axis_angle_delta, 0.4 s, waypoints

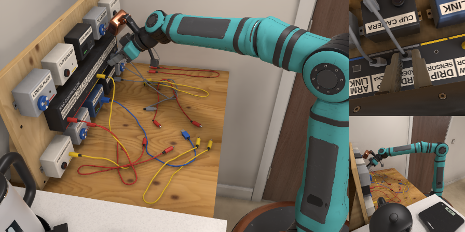R 591 -587 154, 74 -28 -61, 36 93 1, 16. Camera 555 428 738, -13 -75 -65, -98 18 -1

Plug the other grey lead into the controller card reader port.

position: 0.8 -0.3 0.0; rotation: -0.84 -0.54 -0.03 1.0; gripper: 0.0
